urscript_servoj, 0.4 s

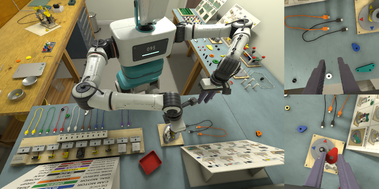R joints 96 24 -90 87 -81 75 -16, 513 -15 171, 7 30 -95, 98 -20 1, 27. L joints 113 45 -107 106 105 -85 41, 442 201 183, 1 0 -100, -30 -95 0, 30. Torso joints 368. Base. Camera 663 -286 782, -53 25 -81, 40 92 2
servoj([1.6687, 0.4258, -1.5663, 1.5191, -1.4073, 1.3125, -0.2806]) # right
rq_move(200) # right
servoj([1.9789, 0.7787, -1.8636, 1.8528, 1.8400, -1.4920, 0.7185]) # left
rq_move(196) # left
set_torso([0.368])
set_base([0.000, 0.000, 0.0000])

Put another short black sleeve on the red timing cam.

servoj([1.6317, 0.3897, -1.5630, 1.5310, -1.3909, 1.3128, -0.4290]) # right
rq_move(254) # right
servoj([1.9311, 1.0677, -1.9450, 1.9602, 1.7014, -1.4599, 0.5508]) # left
